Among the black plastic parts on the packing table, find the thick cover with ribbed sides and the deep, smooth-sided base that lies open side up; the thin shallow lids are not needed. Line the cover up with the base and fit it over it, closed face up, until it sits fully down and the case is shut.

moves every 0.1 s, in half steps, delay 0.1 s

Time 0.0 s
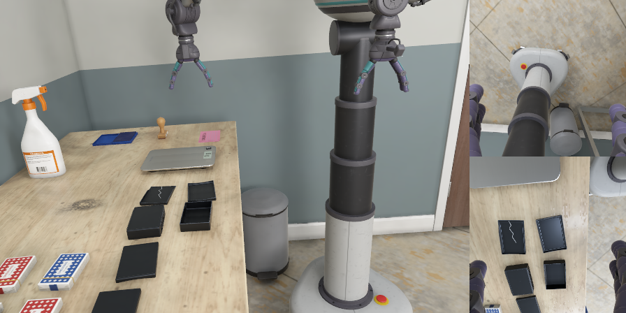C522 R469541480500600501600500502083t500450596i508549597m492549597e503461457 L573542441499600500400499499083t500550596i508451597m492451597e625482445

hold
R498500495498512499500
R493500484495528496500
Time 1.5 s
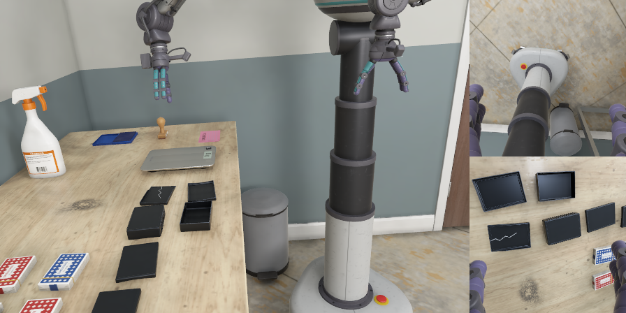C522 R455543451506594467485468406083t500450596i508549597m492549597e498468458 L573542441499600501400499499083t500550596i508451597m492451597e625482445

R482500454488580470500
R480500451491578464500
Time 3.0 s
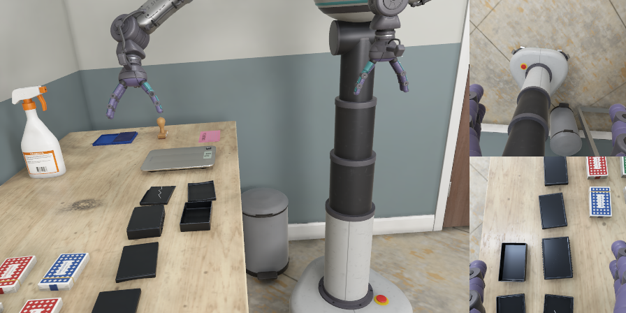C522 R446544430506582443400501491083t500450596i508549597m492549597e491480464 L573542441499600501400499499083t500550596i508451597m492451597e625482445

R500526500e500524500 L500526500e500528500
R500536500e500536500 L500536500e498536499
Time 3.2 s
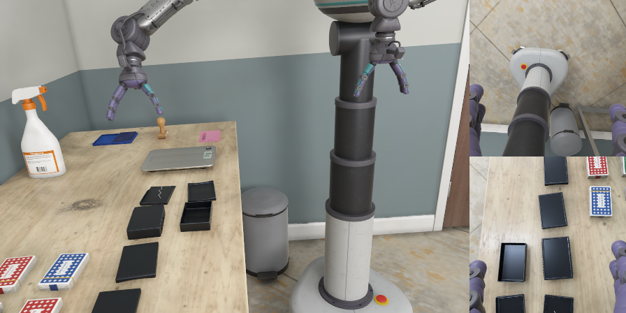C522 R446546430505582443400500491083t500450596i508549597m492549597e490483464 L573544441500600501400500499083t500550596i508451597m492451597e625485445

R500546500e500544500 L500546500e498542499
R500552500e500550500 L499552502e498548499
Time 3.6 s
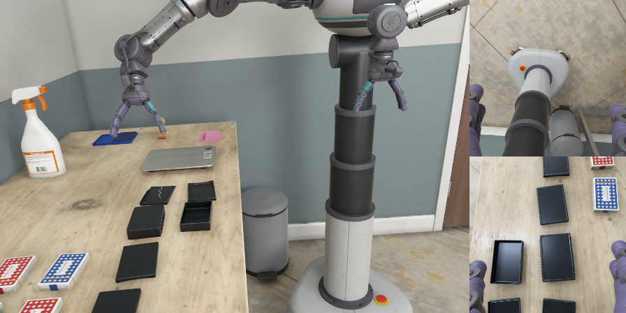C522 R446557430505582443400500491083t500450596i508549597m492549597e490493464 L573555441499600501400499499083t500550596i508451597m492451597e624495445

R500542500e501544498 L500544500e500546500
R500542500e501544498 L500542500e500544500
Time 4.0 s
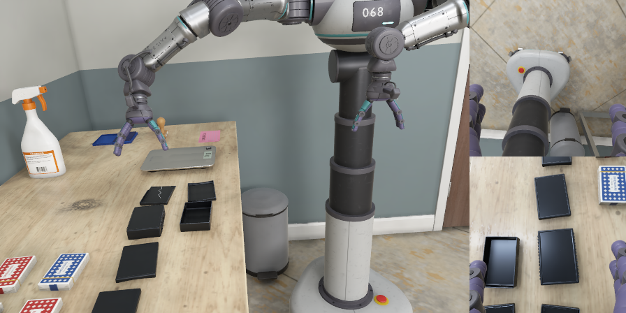C522 R446566430505582443400500491083t500450596i508549597m492549597e490503464 L573564441499600501400499499083t500550596i508451597m492451597e624505445

R499544502e500544500 L502544501e500546500
R499544502e500544500 L500546500e500546500
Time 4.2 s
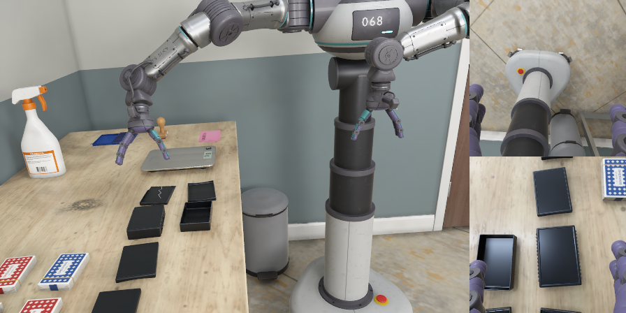C522 R446571430505582443400501491083t500450596i508549597m492549597e490508464 L573569441499600501400500499083t500550596i508451597m492451597e625510445

R500544500e500544500 L500546500e500546500
R500544500e501544498 L500544500e500546500
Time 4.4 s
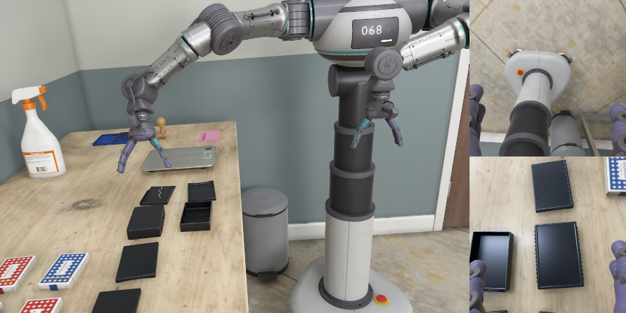C522 R446576430505582443400500491083t500450596i508549597m492549597e490513464 L573575441499600501400499499083t500550596i508451597m492451597e624515445

R500546500e501546498 L500546500e500546500
R502546501e501546498 L500546500e500546500
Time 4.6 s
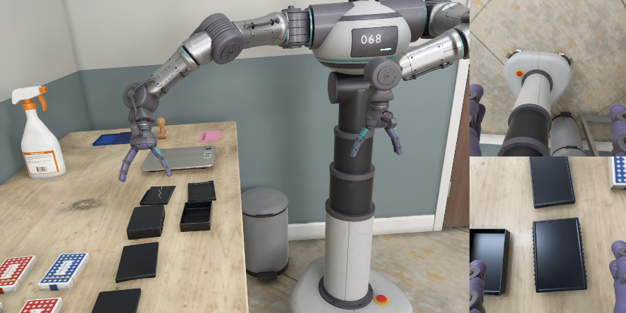C522 R446581430505582443400500491083t500450596i508549597m492549597e490518464 L573579441499600501400499499083t500550596i508451597m492451597e624520445

R500546500e500544500 L500544500e500546500
R500542500e500542500 L502542501e500544500
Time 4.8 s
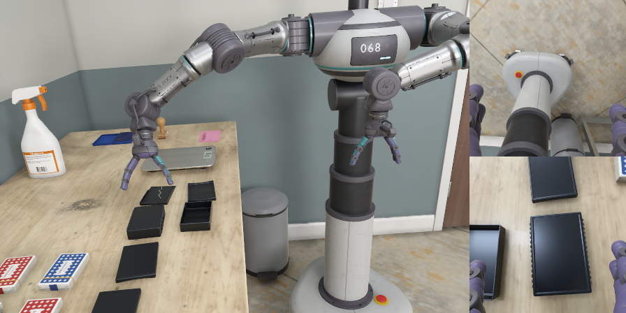C522 R446586430506582443400500491083t500450596i508549597m492549597e490523464 L573584441499600501400499499083t500550596i508451597m492451597e624525445

R500536500e501536498 L501536503e502540501
R500526500e503528497 L499526502e500530500
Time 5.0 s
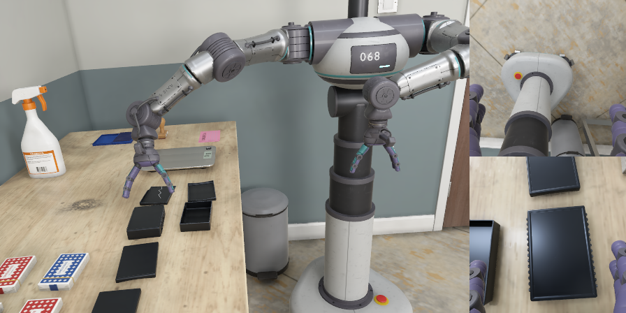C522 R446591430505582443400501491083t500450596i508549597m492549597e490527464 L573589441500600501400500499083t500550596i508451597m492451597e625529445

R500516500e503518497 L500516500e503518499
hold
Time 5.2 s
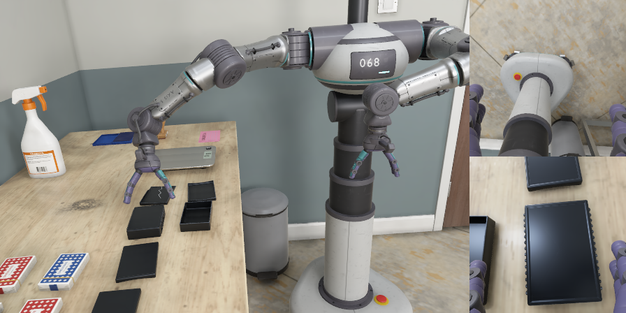C522 R446593430505582443400500491083t500450596i508549597m492549597e490529464 L573591441499600501400499499083t500550596i508451597m492451597e625532445

hold
hold
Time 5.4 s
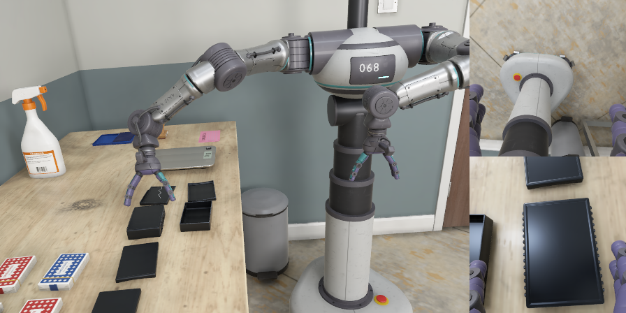C522 R446594430505582443400501491083t500450596i508549597m492549597e491529464 L573592441499600500400499499083t500550596i508451597m492451597e625532445

hold
hold
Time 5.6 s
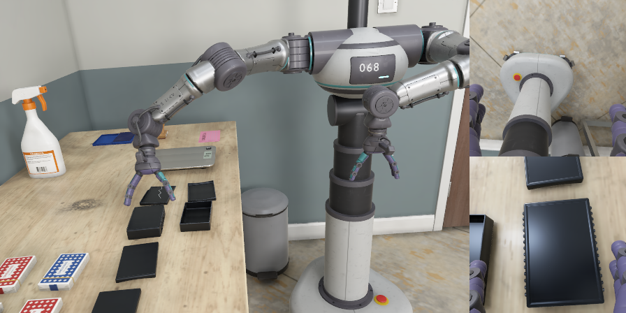C522 R446594430505582443400500491083t500450596i508549597m492549597e490529464 L573592441499600500400499499083t500550596i508451597m492451597e625532445

R491510501
R483520500
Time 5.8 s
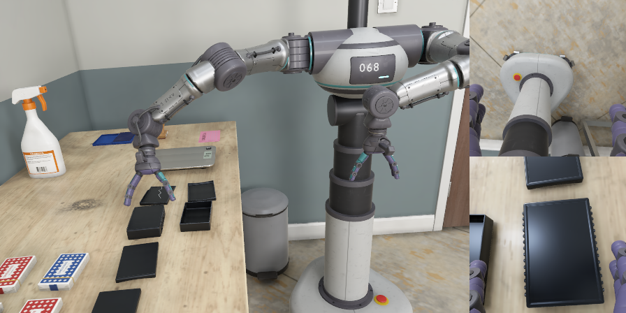C522 R445594430506582443400501491083t500450596i508549597m492549597e490531464 L573592441499600501400499499083t500550596i508451597m492451597e625532445

R486530499
R494534500
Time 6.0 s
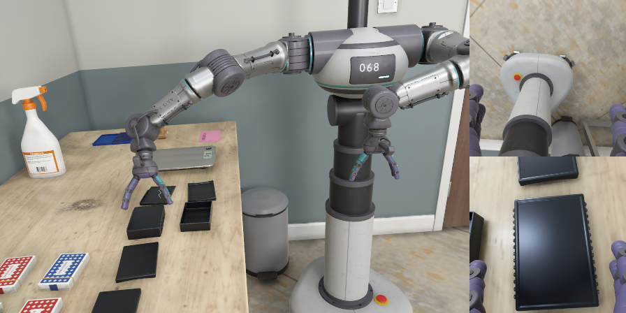C522 R443598429506582443400501491083t500450596i508549597m492549597e489535466 L573592441499600501400499499083t500550596i508451597m492451597e625532445

R497534501
R500532500
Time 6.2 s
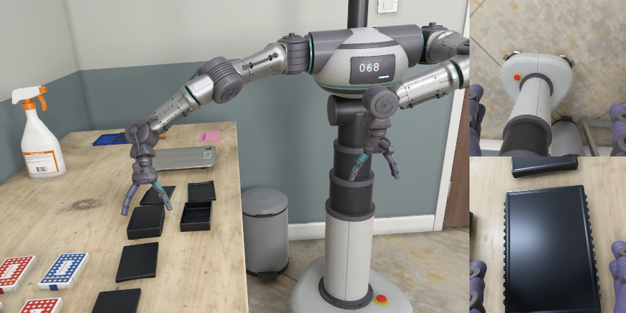C522 R443601429506582443400501491083t500450596i508549597m492549597e488539468 L573592441499600501400499499083t500550596i508451597m492451597e625532445

R500520500
hold
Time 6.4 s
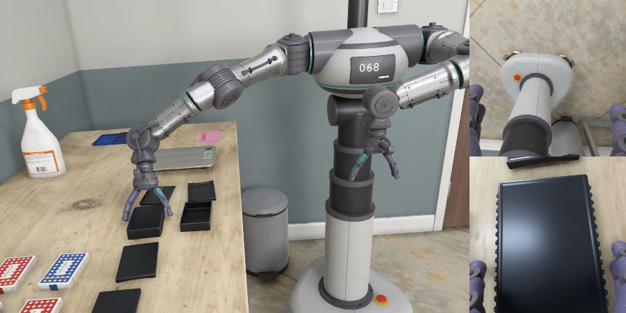C522 R443604429506582443400501491083t500450596i508549597m492549597e488542469 L573592441499600501400499499083t500550596i508451597m492451597e625532445

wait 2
Rt500503500i500497500m500497500
Rt500505500i500495500m500495500
hold
Rt500504500i500496500m500496500
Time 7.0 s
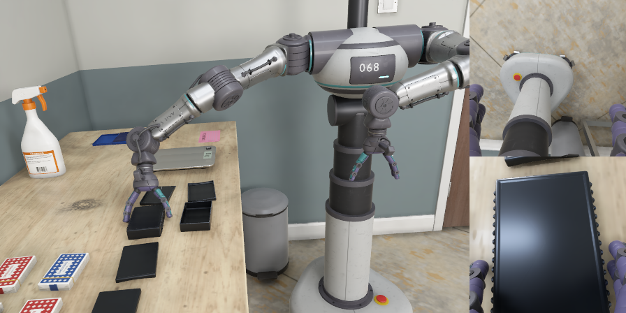C522 R443604429506582443400501491077t500455596i508544597m492544597e488542469 L573592441499600501400499499083t500550596i508451597m492451597e625532445

Rt500504500i500496500m500496500
Ri500496500m500496500
Rt500503500i500496500m500496500
